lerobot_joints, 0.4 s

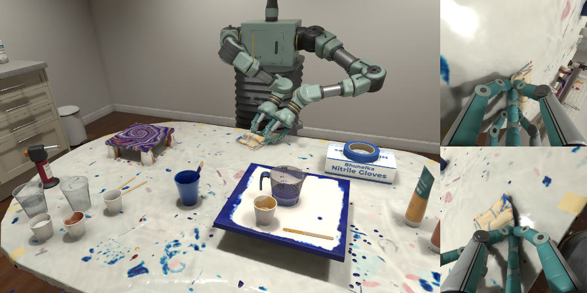R joints 91 -18 -125 98 -155 115 88, 451 54 772, 60 -35 -72, -78 -8 -62, 1, tips 0 -9 146, 5 4 147, -8 4 146. L joints 61 52 -88 120 -155 48 63, 500 126 773, 50 -50 -70, 83 4 56, 2, tips 0 6 147, 7 -7 146, -8 -7 148. Torso joints 291. Camera 1600 403 1336, -80 -37 -47, -39 92 -4
{"right_j1.pos": 91.3, "right_j2.pos": -18.1, "right_j3.pos": -125.2, "right_j4.pos": 97.9, "right_j5.pos": -154.8, "right_j6.pos": 114.9, "right_j7.pos": 88.1, "right_grip.pos": 1, "right_thumb_x.pos": 0.0, "right_thumb_y.pos": -9.4, "right_thumb_z.pos": 146.4, "right_index_x.pos": 5.2, "right_index_y.pos": 4.5, "right_index_z.pos": 146.9, "right_middle_x.pos": -8.1, "right_middle_y.pos": 3.8, "right_middle_z.pos": 146.2, "left_j1.pos": 61.3, "left_j2.pos": 52.5, "left_j3.pos": -88.0, "left_j4.pos": 120.0, "left_j5.pos": -154.6, "left_j6.pos": 48.2, "left_j7.pos": 63.1, "left_grip.pos": 1, "left_thumb_x.pos": 0.0, "left_thumb_y.pos": 6.0, "left_thumb_z.pos": 146.6, "left_index_x.pos": 6.7, "left_index_y.pos": -7.4, "left_index_z.pos": 146.1, "left_middle_x.pos": -8.0, "left_middle_y.pos": -6.7, "left_middle_z.pos": 148.0, "t1.pos": 290.6}

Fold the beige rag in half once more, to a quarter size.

{"right_j1.pos": 91.1, "right_j2.pos": -18.2, "right_j3.pos": -125.1, "right_j4.pos": 97.8, "right_j5.pos": -154.7, "right_j6.pos": 114.9, "right_j7.pos": 88.1, "right_grip.pos": 19, "right_thumb_x.pos": 0.0, "right_thumb_y.pos": 14.0, "right_thumb_z.pos": 131.7, "right_index_x.pos": -22.8, "right_index_y.pos": -13.1, "right_index_z.pos": 122.4, "right_middle_x.pos": 20.2, "right_middle_y.pos": -12.1, "right_middle_z.pos": 123.0, "left_j1.pos": 61.6, "left_j2.pos": 52.3, "left_j3.pos": -88.2, "left_j4.pos": 119.9, "left_j5.pos": -154.3, "left_j6.pos": 48.5, "left_j7.pos": 62.8, "left_grip.pos": 14, "left_thumb_x.pos": 0.0, "left_thumb_y.pos": -18.2, "left_thumb_z.pos": 131.2, "left_index_x.pos": -19.5, "left_index_y.pos": 11.6, "left_index_z.pos": 123.9, "left_middle_x.pos": 6.0, "left_middle_y.pos": 3.3, "left_middle_z.pos": 137.0, "t1.pos": 290.6}
